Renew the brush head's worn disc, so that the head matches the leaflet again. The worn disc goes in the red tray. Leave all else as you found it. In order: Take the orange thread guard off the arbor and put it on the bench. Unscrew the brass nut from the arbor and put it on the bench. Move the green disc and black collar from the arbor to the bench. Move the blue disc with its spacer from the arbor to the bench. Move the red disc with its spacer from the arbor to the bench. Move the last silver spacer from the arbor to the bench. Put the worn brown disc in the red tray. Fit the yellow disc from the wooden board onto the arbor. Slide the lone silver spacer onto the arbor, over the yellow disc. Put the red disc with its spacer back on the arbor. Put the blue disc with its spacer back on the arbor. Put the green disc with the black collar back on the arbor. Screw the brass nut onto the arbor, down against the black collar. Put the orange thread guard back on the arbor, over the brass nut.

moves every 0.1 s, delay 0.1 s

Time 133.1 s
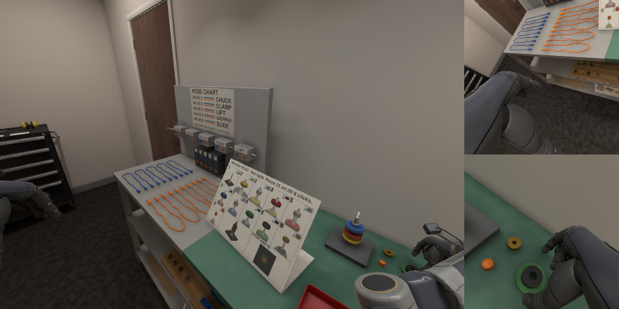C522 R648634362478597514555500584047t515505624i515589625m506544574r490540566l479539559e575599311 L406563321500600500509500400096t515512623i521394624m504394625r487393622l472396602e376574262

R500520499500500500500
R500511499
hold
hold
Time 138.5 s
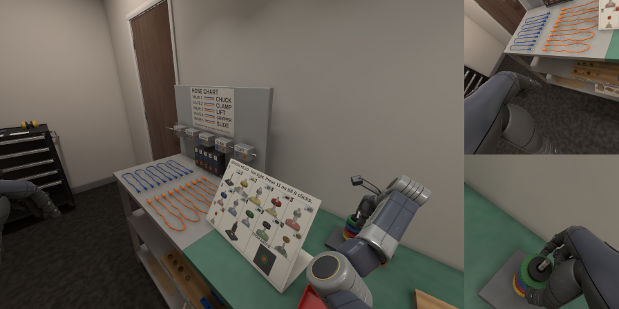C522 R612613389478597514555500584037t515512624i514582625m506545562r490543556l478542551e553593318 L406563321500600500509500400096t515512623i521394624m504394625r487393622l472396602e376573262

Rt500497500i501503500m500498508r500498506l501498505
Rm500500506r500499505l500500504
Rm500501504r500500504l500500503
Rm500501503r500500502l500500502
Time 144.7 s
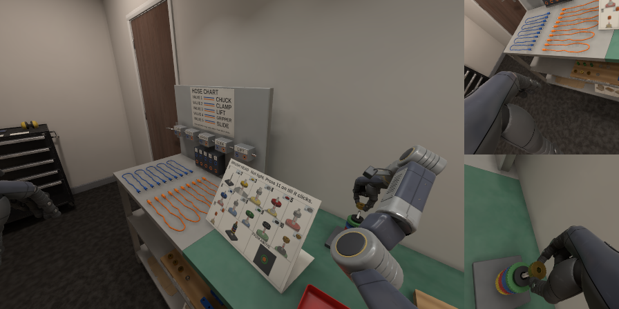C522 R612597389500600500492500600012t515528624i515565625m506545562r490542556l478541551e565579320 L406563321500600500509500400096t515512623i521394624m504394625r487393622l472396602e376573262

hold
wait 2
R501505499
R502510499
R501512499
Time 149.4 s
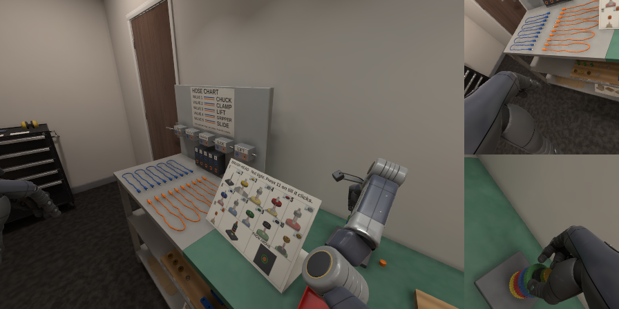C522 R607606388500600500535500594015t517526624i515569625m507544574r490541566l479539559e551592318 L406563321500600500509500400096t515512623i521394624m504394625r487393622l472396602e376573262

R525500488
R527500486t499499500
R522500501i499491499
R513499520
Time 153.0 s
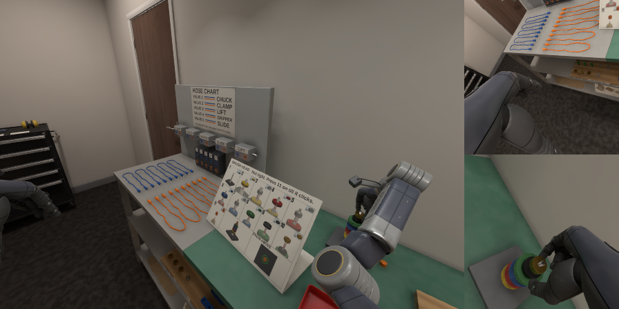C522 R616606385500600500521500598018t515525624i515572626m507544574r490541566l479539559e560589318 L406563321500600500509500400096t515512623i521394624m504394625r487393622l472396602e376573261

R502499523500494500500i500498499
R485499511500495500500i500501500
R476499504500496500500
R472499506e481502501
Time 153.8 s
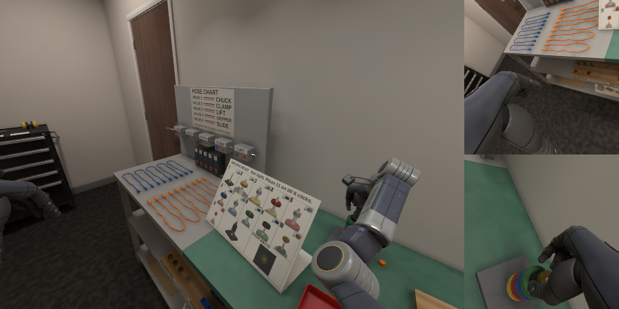C522 R607606390500600500511500599017t516524624i515569625m507544574r490541566l479539559e555589319 L406563321500600500509500400096t515512623i521394624m504394625r487393622l472396602e376573262

R525500494
R529500492500501500500
R526500498t499499500
R515500517i500492499
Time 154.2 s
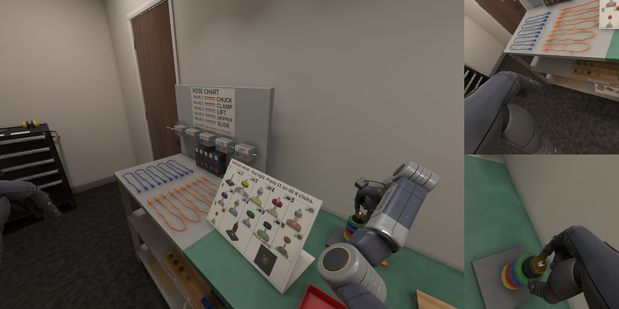C522 R616606386500600500512500599018t516525624i515572626m507544574r490541566l479539559e562587318 L406563321500600500509500400096t515512623i521394624m504394625r487393622l472396602e376573261

R499499522i500497500
R484499510i500499500
R475499504
R473499506i500501500
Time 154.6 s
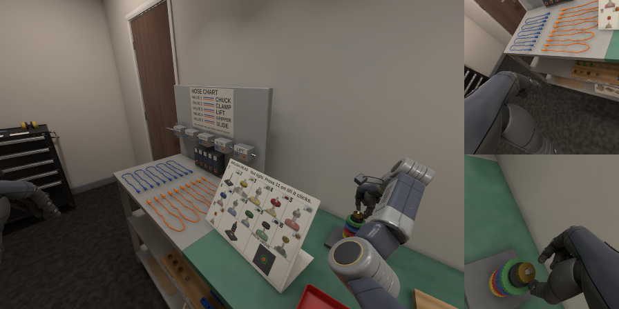C522 R614606392500600500512500599018t510522624i515568625m507544574r490541566l479539559e561586319 L406563321500600500509500400096t515512623i521394624m504394625r487393622l472396602e376573262

R476500499t508505500e481505501
R484500482t509511499
R499500476t503506499
R515499487t500501500
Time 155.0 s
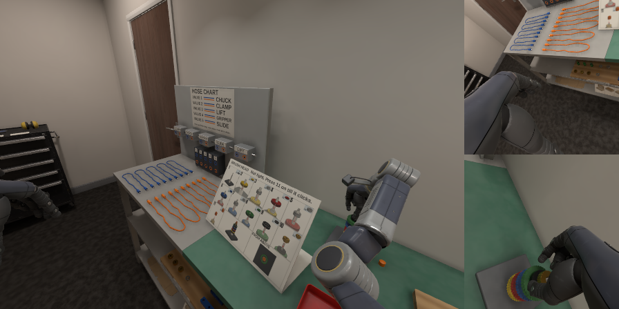C522 R607606388500600500512500599016t517525624i515569625m507544574r490541566l479539559e555590318 L406563321500600500509500400096t515512623i521394624m504394625r487393622l472396602e376573262

R525500494t498499500
R528500492
R525500498i499494499
R515500516i500492499
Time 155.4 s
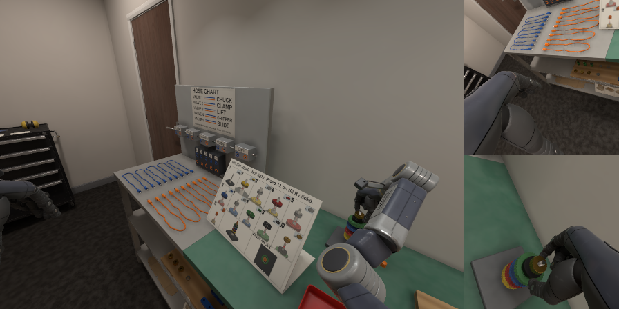C522 R615606386500600500511500599019t515525624i515575626m507544574r490541566l479539559e560588318 L406563321500600500509500400096t515512623i521394624m504394625r487393622l472396602e376573261

R500499522i500497500
R484499511i501500500
R475499504i500501500
R473499505
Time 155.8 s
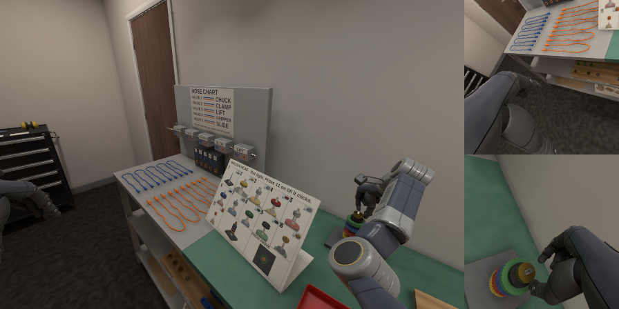C522 R615606392500600500512500599017t512524624i515568625m507544574r490541566l479539559e563585319 L406563321500600500509500400096t515512623i521394624m504394625r487393622l472396602e376573262

R475499499t508505500e479506500
R483500482t510511500
R500501476t504506500
R516500487t500501500
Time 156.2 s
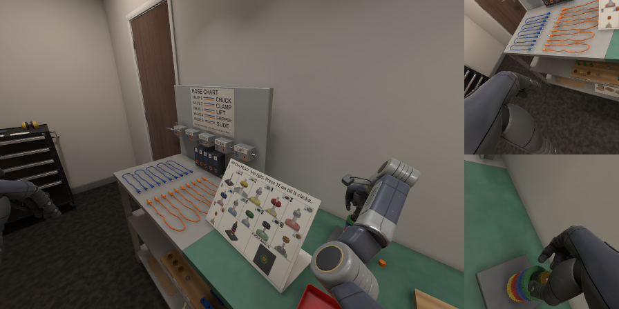C522 R607606388500600500512500599016t517525624i515569625m507544574r490541566l479539559e555590318 L406563321500600500509500400096t515512623i521394624m504394625r487393622l472396602e376573262

R525499494t498499500
R528499492
R525500498i499494499
R515500517i500492499
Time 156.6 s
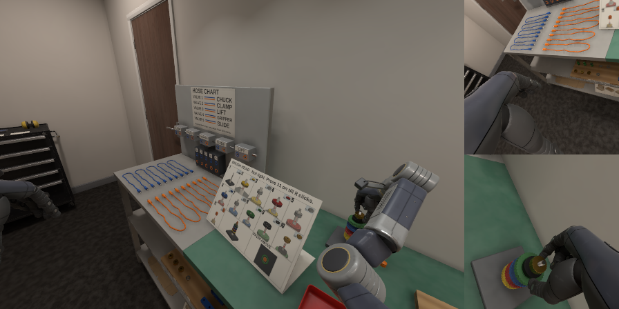C522 R616606386500600500512500599018t515525624i515573626m507544574r490541566l479539559e562587318 L406563321500600500509500400096t515512623i521394624m504394625r487393622l472396602e376573261

R500499522i500497500
R484499510i500499500
R475499504i500501500
R472499506
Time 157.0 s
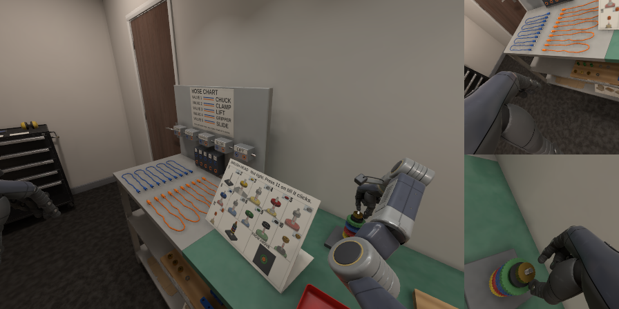C522 R614606392500600500512500599018t510523624i515568625m507544574r490541566l479539559e561586319 L406563321500600500509500400096t515512623i521394624m504394625r487393622l472396602e376573262

R482500502t508505500
R501500491t510511499e496502500
R513500487t505510499
R510500491t502506499
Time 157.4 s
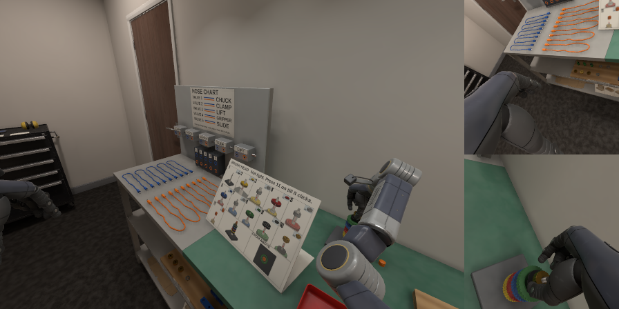C522 R610606392500600500512500599019t517523625i515569625m507544574r490541566l479539559e559587319 L406563321500600500509500400096t515512623i521394624m504394625r487393622l472396602e376573262

hold
Rt498503499
Rt497502500
R494499496t496502500
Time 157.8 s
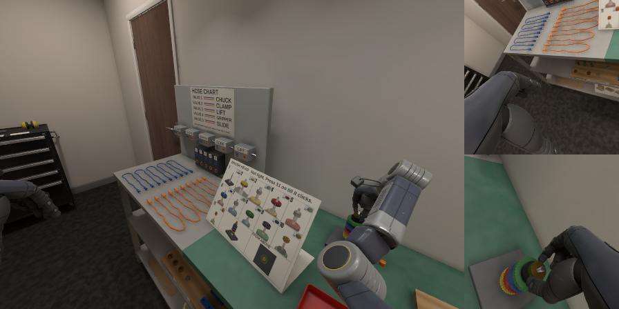C522 R612606390500600500512500599014t519527624i515569625m507544574r490541566l479539559e559587319 L406563321500600500509500400096t515512623i521394624m504394625r487393622l472396602e376573262

R483499490t496501500
R487500489t498499500
R506499495t499497500i500497500
R522499497
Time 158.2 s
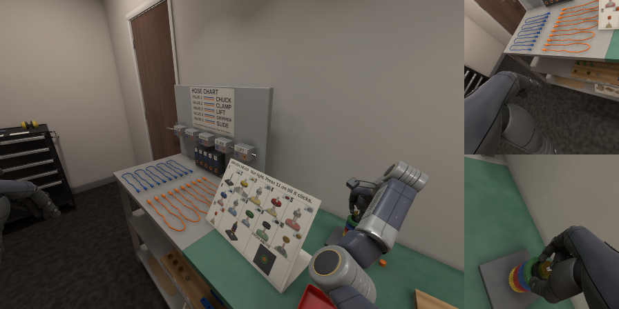C522 R608606387500600500512500599015t515527624i515571625m507544574r490541566l479539559e556589319 L406563321500600500509500400096t515512623i521394624m504394625r487393622l472396602e376573262

R529500492
R526500498i500493499
R515499516i501491499
R499499522i500498500
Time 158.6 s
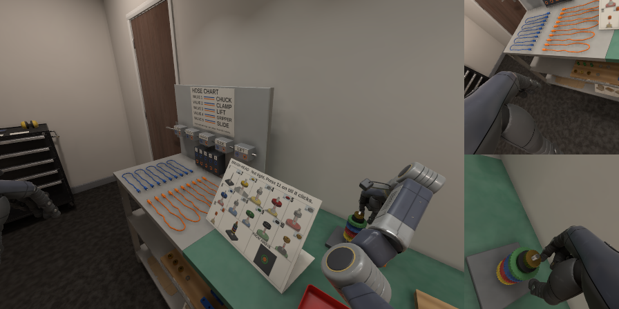C522 R618606388500600500512500599016t515525624i515569625m507544574r490541566l479539559e564585319 L406563321500600500509500400096t515512623i521394624m504394625r487393622l472396602e376573262

R484499511i500501500
R475499504
R473499505t504500501
R476499499t509504501e480505500
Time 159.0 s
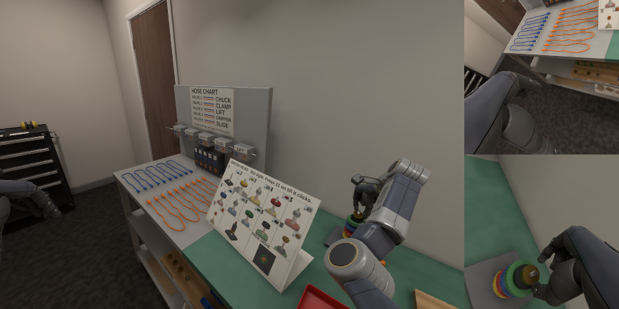C522 R612606393500600500512500599022t507518624i515568625m507544574r490541566l479539559e559586319 L406563321500600500509500400096t515512623i521394624m504394625r487393622l472396602e376573262

R483500482t511510500
R499501476t504506499
R516500487t500501499
R526499494t498499500
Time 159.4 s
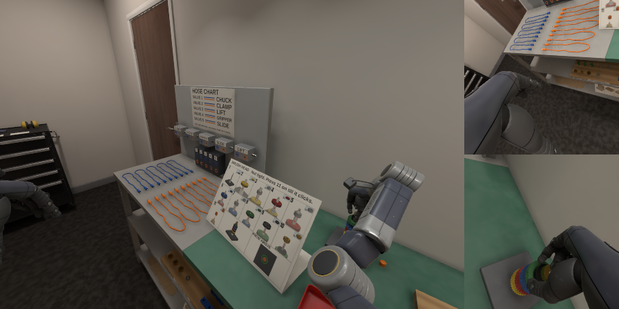C522 R608607387500600500512500599015t518526624i515569625m507544574r490541566l479539559e556590318 L406563321500600500509500400096t515512623i521394624m504394625r487393622l472396602e377573262

R529499492t498499500
R525500498i499494499
R514500516t499500500i500492499
R500499522i500498500
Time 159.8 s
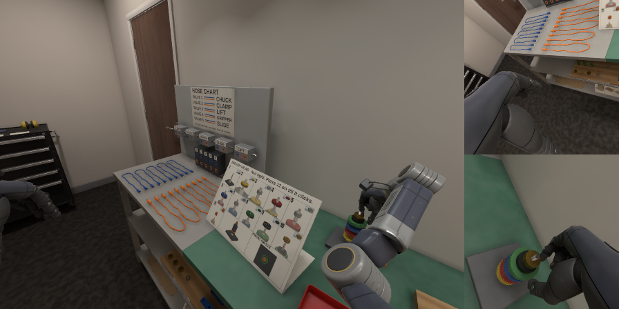C522 R617607386500600500512500599017t516525624i515570626m507544574r490541566l479539559e562587318 L406563321500600500509500400096t515512623i521394624m504394625r487393622l472396602e376573261

R485499511
R475499504
R472499505
R475499499t508505500
